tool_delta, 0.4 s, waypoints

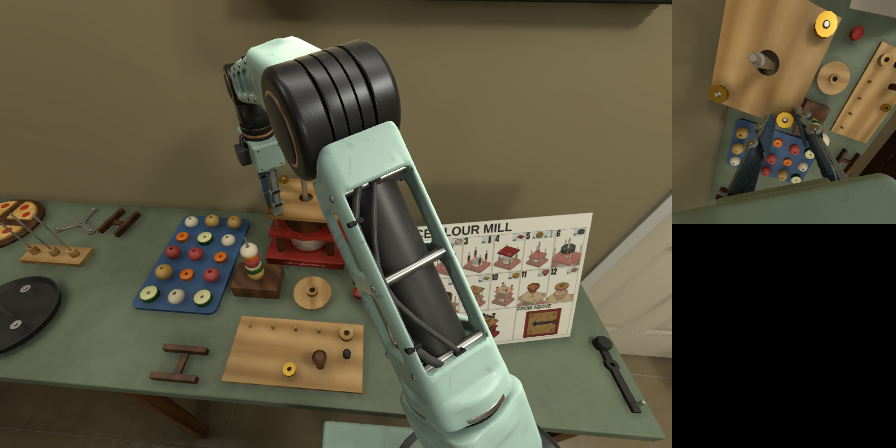R -152 492 552, 1 100 2, 51 1 -86, 36. Base. Head 4 46. Camera 706, 0 72 69, 100 0 0

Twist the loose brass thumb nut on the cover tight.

R499498501500499392500
